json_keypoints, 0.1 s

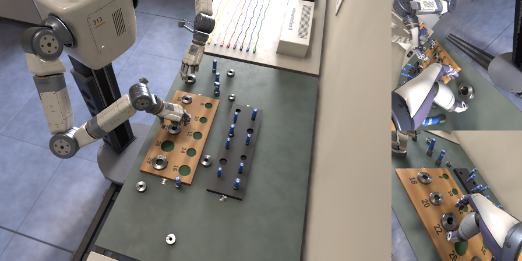R 427 -35 62, 2 -1 -100, 65 76 0, 71, tips 15 4 124, 23 90 125, 6 90 125, -10 40 66, -21 39 59. L 297 233 59, 0 0 -100, -14 99 0, 73, tips 15 -2 124, 23 -90 126, 7 -90 125, -10 -40 66, -21 -39 59. Camera 921 -539 1009, -35 46 -82, 80 61 0
{"right": {"points": [425.2, -33.3, 181.9, 397.7, -69.8, 61.9, 456.9, -0.3, 62.0], "thumb": [15.0, 3.6, 124.4], "index": [23.3, 89.9, 124.8], "middle": [5.9, 89.9, 125.3], "ring": [-10.0, 40.2, 65.9], "little": [-21.1, 39.3, 59.3]}, "left": {"points": [296.3, 233.6, 178.7, 290.4, 279.4, 58.5, 303.3, 187.2, 58.8], "thumb": [15.0, -2.4, 124.3], "index": [23.5, -90.5, 125.6], "middle": [6.6, -90.5, 125.1], "ring": [-9.8, -40.3, 65.6], "little": [-21.4, -39.1, 59.1]}}

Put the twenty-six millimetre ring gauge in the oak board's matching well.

{"right": {"points": [425.5, -33.1, 181.7, 397.9, -69.7, 61.7, 457.2, -0.2, 61.7], "thumb": [15.0, 3.2, 123.7], "index": [23.2, 89.8, 124.8], "middle": [5.9, 89.8, 125.4], "little": [-20.8, 39.4, 59.5]}, "left": {"points": [296.2, 235.3, 168.7, 290.4, 281.8, 48.8, 302.4, 189.3, 48.6], "index": [23.5, -90.7, 125.6], "middle": [6.6, -90.7, 125.1], "ring": [-9.9, -40.3, 65.6], "little": [-21.1, -39.1, 58.5]}}
